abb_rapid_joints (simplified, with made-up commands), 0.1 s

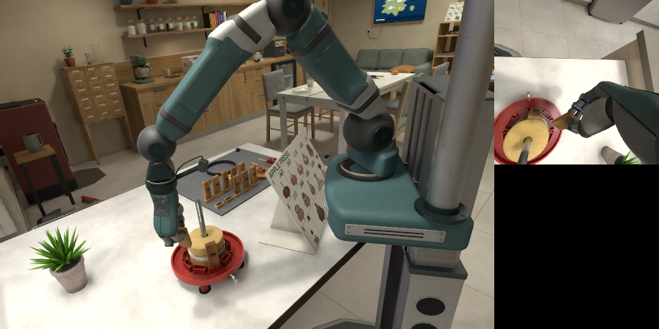R joints -29 30 104 40 -68, 493 209 228, 15 -56 -82, -4 82 -57, 8, tips 16 34 124, 23 58 125, 7 58 126. Torso joints 728. Base. Camera 153 719 656, 26 -87 -42, -96 -25 -9
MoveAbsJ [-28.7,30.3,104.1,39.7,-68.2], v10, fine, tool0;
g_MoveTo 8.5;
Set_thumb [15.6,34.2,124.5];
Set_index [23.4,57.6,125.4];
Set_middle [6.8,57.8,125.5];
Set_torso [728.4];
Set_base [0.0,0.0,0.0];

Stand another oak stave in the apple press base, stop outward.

MoveAbsJ [-30.3,30.7,107.3,34.9,-64.4], v200, fine, tool0;
g_MoveTo 0.0;
Set_thumb [15.7,42.1,122.4];
Set_index [22.7,53.5,124.0];
Set_middle [6.3,52.5,123.4];
